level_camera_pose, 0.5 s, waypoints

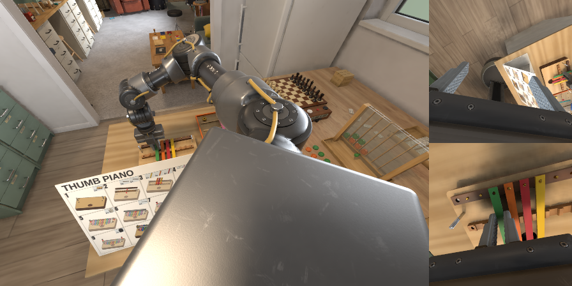R -272 610 454, 0 100 0, 97 0 26, 13. L -568 218 59, 0 100 0, 41 0 91, 110. Head -66 52. Camera 1468, 0 79 62, 100 0 0
R432653363500600500597500526013 L358555265500600500541500591110 E500500

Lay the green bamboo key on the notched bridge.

R432653363500600500597500525000 E501500
